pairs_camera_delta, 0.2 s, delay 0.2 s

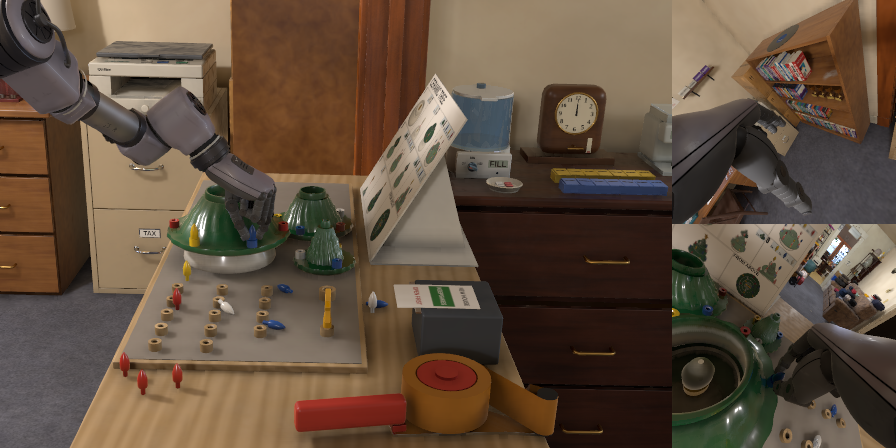R -135 14 1372, -1 93 36, 100 1 0, 0, tips 14 36 124, 21 56 125, 5 45 63, -12 43 56, -28 40 51. L -758 -722 1823, -3 94 35, -50 29 -82, 96, tips 15 12 123, 26 -105 124, 5 -106 125, -16 -106 122, -40 -102 103. Base. Camera 1439, 3 -94 -34

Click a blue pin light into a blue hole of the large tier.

R: position x=+1 y=-2 z=-1 rotation rx=-0.1 ry=+0.1 rz=+0.3 grip=+1 thumb thumb_x=+3 thumb_y=+14 thumb_z=-5 index index_x=-1 index_y=-14 index_z=-6 middle middle_x=+0 middle_y=+0 middle_z=+1 ring ring_x=+0 ring_y=+0 ring_z=+0 little little_x=+0 little_y=+0 little_z=+0 | L: position x=+0 y=+0 z=+0 | base forward=+0 left=+0 turn_left=+0.0
